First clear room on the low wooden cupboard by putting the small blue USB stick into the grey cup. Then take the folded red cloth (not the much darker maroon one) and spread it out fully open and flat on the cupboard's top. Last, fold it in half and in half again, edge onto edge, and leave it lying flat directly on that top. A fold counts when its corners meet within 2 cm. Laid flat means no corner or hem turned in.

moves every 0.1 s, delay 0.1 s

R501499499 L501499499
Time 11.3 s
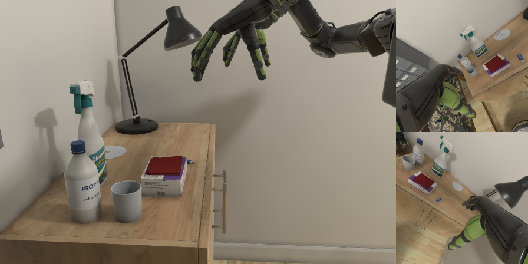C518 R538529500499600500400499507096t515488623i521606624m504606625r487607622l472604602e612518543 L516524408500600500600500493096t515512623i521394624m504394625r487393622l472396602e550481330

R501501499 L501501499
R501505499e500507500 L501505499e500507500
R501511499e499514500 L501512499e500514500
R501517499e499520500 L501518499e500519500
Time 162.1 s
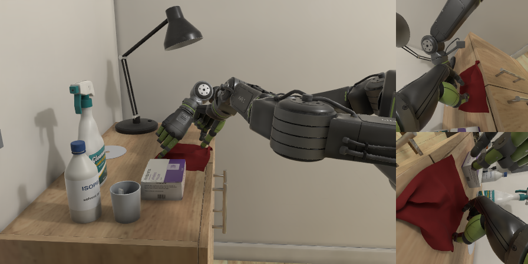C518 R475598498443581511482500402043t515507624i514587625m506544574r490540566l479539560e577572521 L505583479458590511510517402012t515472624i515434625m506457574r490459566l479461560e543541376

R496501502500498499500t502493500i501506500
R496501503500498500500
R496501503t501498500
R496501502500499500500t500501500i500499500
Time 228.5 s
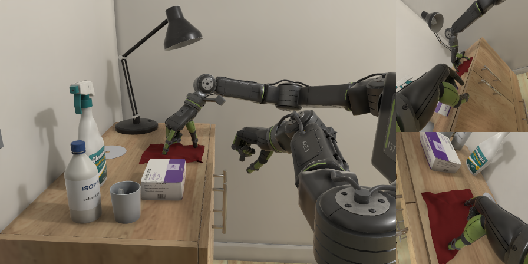C518 R487598503497600504421500439073t516488623i515609622m507543575r490540566l479539559e580562528 L531584441467589531537542417012t515472624i515434625m506457574r490459566l479461560e546557329

Ri500498501
Rt500503500i500498501
Rt500501500
Rt500502501
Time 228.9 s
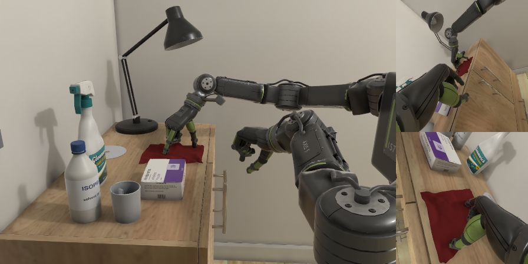C518 R487598503497600504421500439069t516491623i515607623m507543575r490540566l479539559e580562528 L531584441467589531537542417012t515472624i515434625m506457574r490459566l479461560e546557329

Rt500502501i500499501
hold
Ri500499500
Rt500501500
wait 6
Ri500499500
Ri500497501
Ri500496501
Ri501495501
Ri501495502
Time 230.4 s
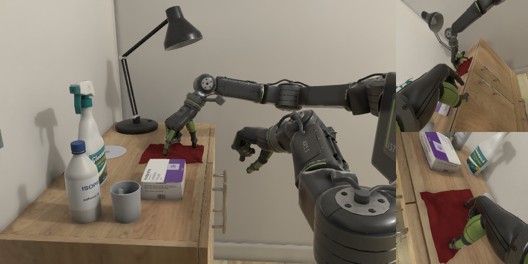C518 R487598503496600504421500439068t515491623i515604624m506543575r490540566l479539559e580562528 L531584441467589531537542417012t515472624i515434625m506457574r490459566l479461560e546557329

Ri501495502
Ri500494502
Ri500494501
hold
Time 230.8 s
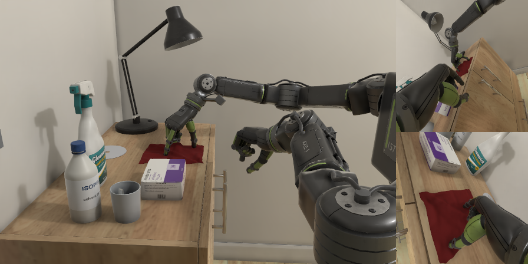C518 R487598503496600503421499439065t515491623i515599625m507543575r490540566l479539559e580562528 L531584441467589531537542417012t515472624i515434625m506457574r490459566l479461560e546557329

Rt501501500
Ri501496501
Ri501496501
Ri501495501
hold
Ri501495501
hold
Ri500495501
Rt500501500
hold
Ri501495501
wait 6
Ri500496501
Rt501500500
hold
Rt500498501
Rt499496501
hold
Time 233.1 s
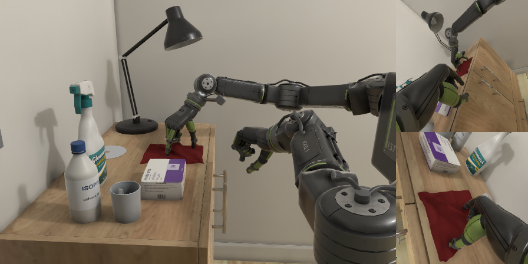C518 R487598503495600503421498439062t517492623i515595626m506543575r490540566l479539559e580562528 L531584441467589531537542417012t515472624i515434625m506457574r490459566l479461560e546557329

Rt499497499i501497501
hold
Rt499498499i500498500
Rt500499500i500499500
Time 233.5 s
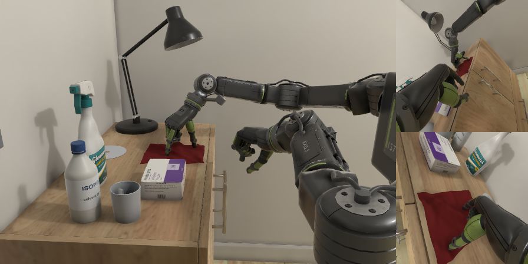C518 R487598503495600503421498439066t515488623i516595627m507543575r490540566l479539559e580562528 L531584441467589531537542417012t515472624i515434625m506457574r490459566l479461560e546557329

hold
Rt500501500i500499500
hold
Ri501500500
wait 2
